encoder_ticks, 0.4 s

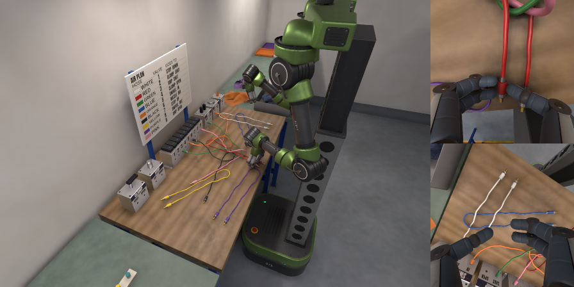R joints -5 -10 136 -40 -106 -142, 359 -277 201, -15 -10 -98, -58 82 1, 26, tips 0 -22 129, 12 21 130, -12 21 130. L joints -34 -33 119 32 -80 100, 207 89 4, 5 12 -99, -34 -93 -13, 14, tips 0 15 129, 12 -16 130, -12 -16 130. Torso joints 707. Base. Camera -28 1095 969, 34 -71 -62, -91 -41 -3
1992,1933,3591,1592,845,429,26,0,-22,129,12,21,130,-12,21,130,1666,1677,3404,2414,1142,3181,14,0,15,129,12,-16,130,-12,-16,130,707,0,0,2048

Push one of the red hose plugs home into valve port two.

1992,1934,3592,1592,844,429,26,0,-23,129,12,21,130,-12,21,130,1655,1678,3396,2405,1150,3190,3,0,7,124,12,-10,127,-12,-10,127,707,0,0,2048
